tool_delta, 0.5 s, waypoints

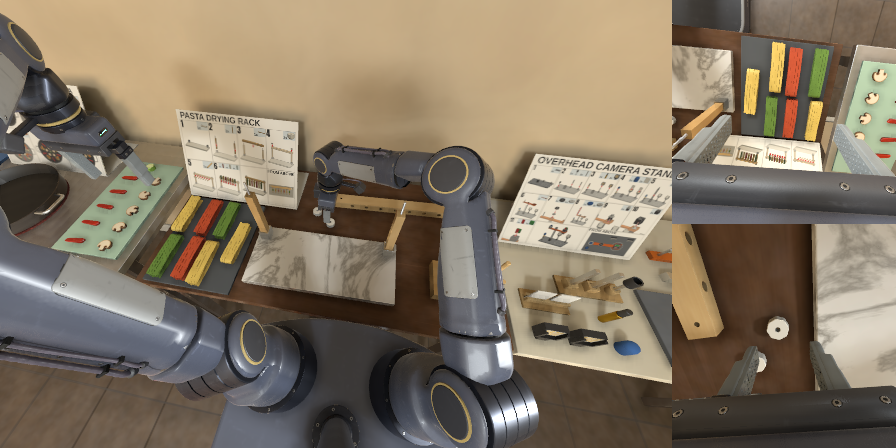R -23 643 479, -5 100 0, -17 -1 -98, 54. L -438 358 359, 0 100 0, -99 0 16, 110. Base. Camera 732, 0 83 56, 100 0 0

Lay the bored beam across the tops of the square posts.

R505496515500506500500 L500500500500500500500 B500500500
